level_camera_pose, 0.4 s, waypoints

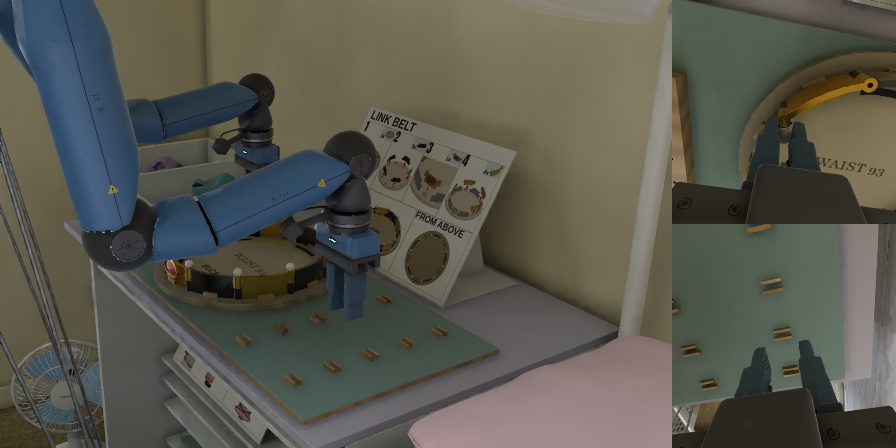R 25 536 1114, 0 100 0, 56 0 -83, 30. L -149 551 1622, 0 100 0, 57 0 -83, 13. Base. Camera 648, 1 34 94, 100 -2 0
R506634529500600500556500417030 L463638655500600500557500417013 B500500500

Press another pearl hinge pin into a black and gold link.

L463639655500600500557500418000
